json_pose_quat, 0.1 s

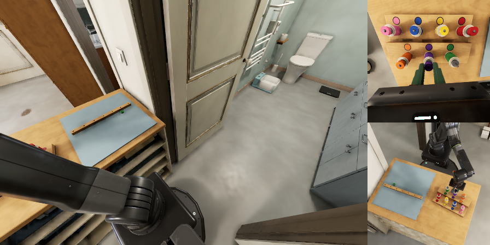R 510 331 141, 0 0 -100, -5 -100 0, 19. Base. Head -45 48. Camera -113 -54 576, 47 -47 -74, -71 -71 0
{"arm": {"position": [0.510, 0.331, 0.141], "rotation": [0.001, 1.000, -0.024, 0.000], "gripper": 0.019}, "base": [0.000, 0.000, 0.000], "head": [-0.787, 0.839]}

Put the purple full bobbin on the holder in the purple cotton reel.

{"arm": {"position": [0.509, 0.330, 0.137], "gripper": 0.000}}
